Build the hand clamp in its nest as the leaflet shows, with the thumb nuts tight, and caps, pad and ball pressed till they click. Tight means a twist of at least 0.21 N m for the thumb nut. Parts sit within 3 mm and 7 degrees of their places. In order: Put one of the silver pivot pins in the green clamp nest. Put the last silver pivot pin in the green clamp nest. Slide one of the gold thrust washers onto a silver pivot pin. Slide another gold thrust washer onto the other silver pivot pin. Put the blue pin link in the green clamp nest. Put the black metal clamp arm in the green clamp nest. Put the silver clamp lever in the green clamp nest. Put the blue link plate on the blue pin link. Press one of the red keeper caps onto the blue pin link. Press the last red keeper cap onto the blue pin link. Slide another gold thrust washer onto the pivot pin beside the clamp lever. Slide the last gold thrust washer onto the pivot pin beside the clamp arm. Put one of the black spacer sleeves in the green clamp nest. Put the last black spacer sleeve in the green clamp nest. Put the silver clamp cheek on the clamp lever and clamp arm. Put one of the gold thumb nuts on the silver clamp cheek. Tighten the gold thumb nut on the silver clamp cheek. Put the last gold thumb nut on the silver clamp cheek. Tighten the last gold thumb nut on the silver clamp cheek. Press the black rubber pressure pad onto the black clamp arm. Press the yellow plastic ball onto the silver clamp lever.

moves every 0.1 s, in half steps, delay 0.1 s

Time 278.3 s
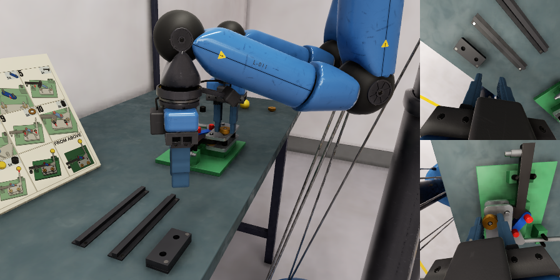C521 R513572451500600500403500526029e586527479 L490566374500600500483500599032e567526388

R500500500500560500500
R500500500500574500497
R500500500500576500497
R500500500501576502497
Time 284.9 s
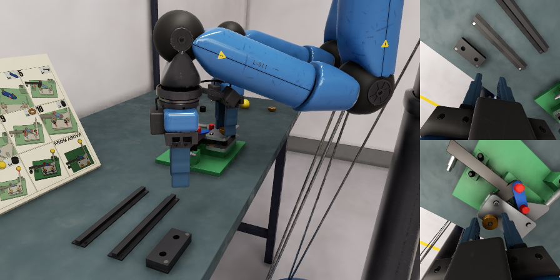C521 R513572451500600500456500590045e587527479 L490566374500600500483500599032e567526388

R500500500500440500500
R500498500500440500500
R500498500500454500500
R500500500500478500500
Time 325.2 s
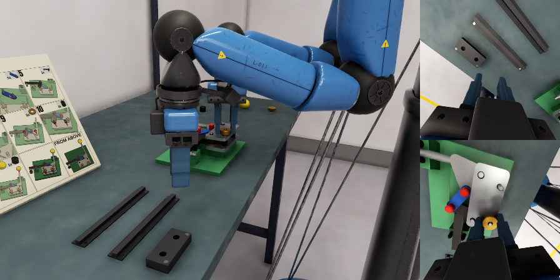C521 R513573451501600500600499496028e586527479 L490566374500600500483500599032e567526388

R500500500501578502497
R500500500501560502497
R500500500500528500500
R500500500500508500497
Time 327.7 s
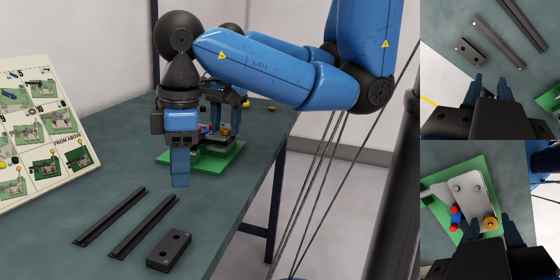C521 R513573451501600500589499454045e586527479 L490566374500600500483500599032e567526388

R500500500500440500500
R500500500500440500500
R502500499500440500500
R502500499500440500500
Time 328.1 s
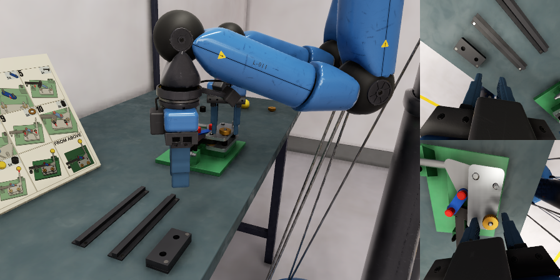C521 R513573451501600500600499499045e586527479 L490566374500600500483500599032e567526388

R501500502500440500500
R501498502500438500500
R500498500500440500500
R499500498500440500500
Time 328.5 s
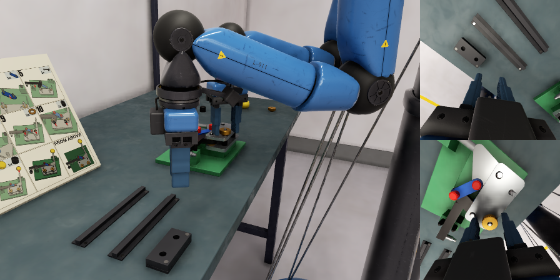C521 R513573451500600501590500544045e587527479 L490566374500600500483500599032e567526388

R500500500500440500500
R500500500500440500500
R500500500500440500500
R500500500502440499500
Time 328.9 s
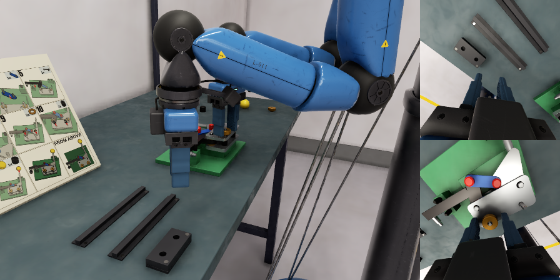C521 R513573451500600501561500580045e587527479 L490566374500600500483500599032e567526388

R500498500502440499500
R500498500500440500500
R500500500500440500500
R500500500500440500500
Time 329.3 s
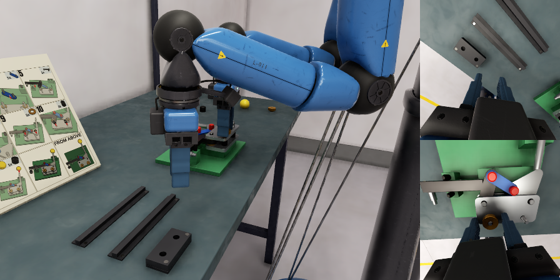C521 R513573451500600501519499598045e587527479 L490566374500600500483500599032e567526388

R498500501500438500500
R501500502500440500500
R500500500500440500500
R500500500500440500500
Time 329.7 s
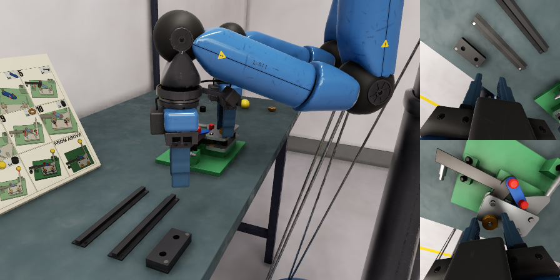C521 R513573451499600501472499596045e587527479 L490566374500600500483500599032e567526388

R500498500500440500500
R500498500500440500500
R500500500500440500500
R500500500500454500500
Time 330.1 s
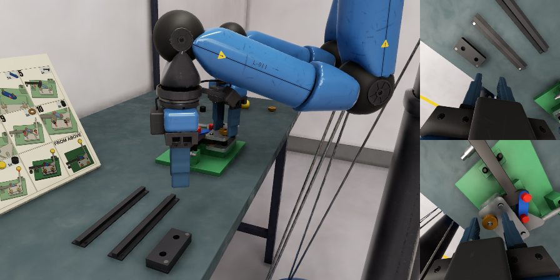C521 R513573451499600500432499574045e587527480 L490566374500600500483500599032e567526388

R502500499502478499500
hold
R500500500500500500500
hold
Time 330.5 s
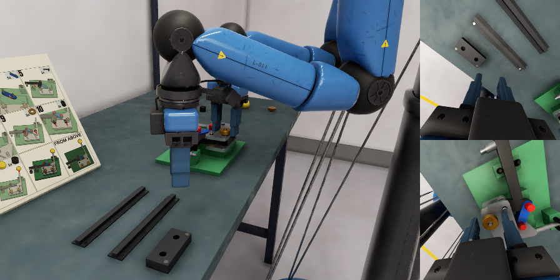C521 R513573451499600501418499557045e587527479 L490566374500600500483500599032e567526388

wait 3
R500498500500500500497
R500498500500500500497
hold
R500500500500500500497
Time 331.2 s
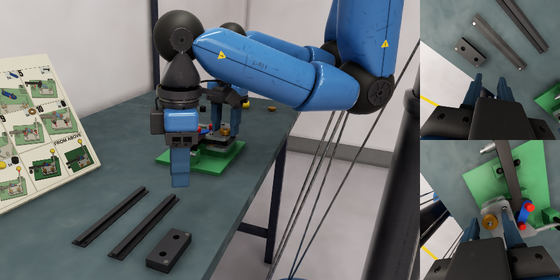C521 R513573451499600501418499557042e587527479 L490566374500600500483500599032e567526388

hold
R500500500500500500497
hold
R500500500500500500497
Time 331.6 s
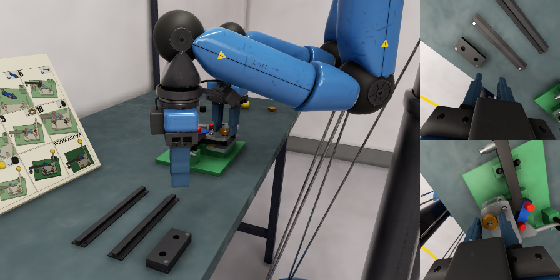C521 R513573451499600501418499557036e587527479 L490566374500600500483500599032e567526388

hold
R500500500500500500497
hold
R500498500500500500497
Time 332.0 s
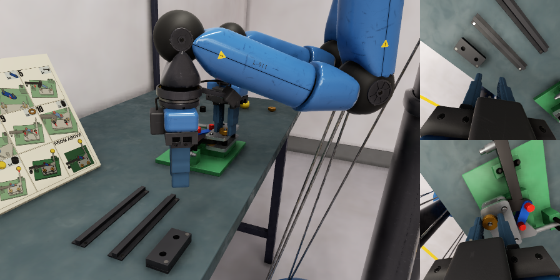C521 R513573451499600501418499557030e587527479 L490566374500600500483500599032e567526388

hold
R500498500500500500497
hold
R500498500500500500497
R500498500500500500497
R500498500500500500497
R500498500500500500497
R500498500500500500497
R500498500500500500497
R500498500500500500497
R500498500500500500497
R500498500500500500497
R500498500500500500497
R500498500500500500497
R500498500500500500497
R500498500500500500497
R500498500500500500497
R500498500500500500497
R500498500500500500497
R500498500500502500497
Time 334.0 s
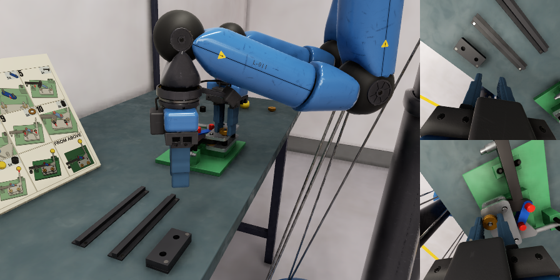C521 R513573451500600501418500557028e587527479 L490566374500600500483500599032e567526388

R500498500500502500497
R500498500500500500497
R500498500500500500497
R500498500500518500497
R500498500500550500497
